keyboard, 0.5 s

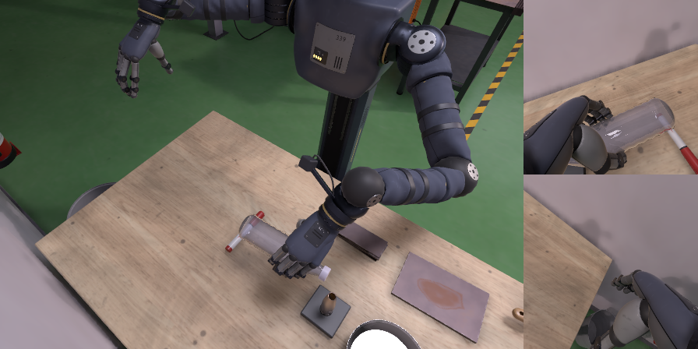R -279 486 688, 0 100 0, -63 0 -78, 96, tips 15 -12 123, 21 106 124, 4 106 125, -13 107 122, -28 104 102. L 41 645 313, -31 93 22, 59 0 81, 53, tips 16 -13 124, 21 -81 125, 4 -80 125, -12 -79 122, -28 -78 109. Camera 748, -1 78 62, 100 1 0

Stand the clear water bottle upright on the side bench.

L> a7 r9 w12 k4 e3 l1 x15 thumb 1 -8 -2 index -1 4 -1 middle 0 1 -1
